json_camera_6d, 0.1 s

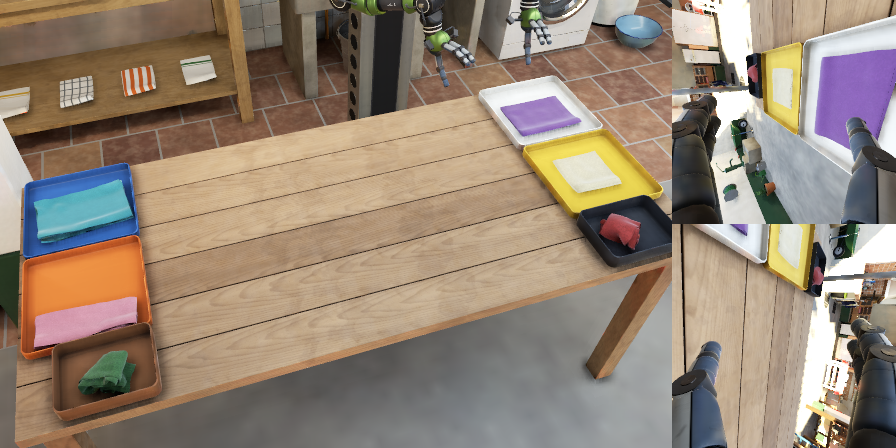R 387 -487 2003, 53 85 -5, 33 -26 -91, 126, tips 0 -76 145, 12 74 146, -12 74 147. L 665 -575 2079, 13 98 -17, -7 18 98, 126, tips 0 75 145, 12 -74 146, -12 -74 147. Base. Camera 1393, 0 -67 -74
{"right": {"position": [0.387, -0.487, 2.003], "rotation": [0.780, -0.465, 0.419, 0.330, -0.262, -0.907], "gripper": 0.126, "thumb": [0.000, -0.076, 0.145], "index": [0.012, 0.074, 0.146], "middle": [-0.012, 0.074, 0.147]}, "left": {"position": [0.665, -0.575, 2.079], "rotation": [-0.988, 0.117, -0.097, -0.075, 0.179, 0.981], "gripper": 0.126, "thumb": [0.000, 0.075, 0.145], "index": [0.012, -0.074, 0.146], "middle": [-0.012, -0.074, 0.147]}, "base": [0.000, 0.000, 0.000]}

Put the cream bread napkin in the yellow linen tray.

{"right": {"position": [0.386, -0.487, 2.003], "rotation": [0.780, -0.465, 0.419, 0.330, -0.262, -0.907], "gripper": 0.126, "thumb": [0.000, -0.076, 0.145], "index": [0.012, 0.074, 0.147], "middle": [-0.012, 0.074, 0.147]}, "left": {"position": [0.665, -0.575, 2.079], "rotation": [-0.988, 0.117, -0.096, -0.074, 0.180, 0.981], "gripper": 0.126, "thumb": [0.000, 0.075, 0.145], "index": [0.012, -0.074, 0.146], "middle": [-0.012, -0.074, 0.147]}, "base": [-0.059, -0.001, 0.001]}
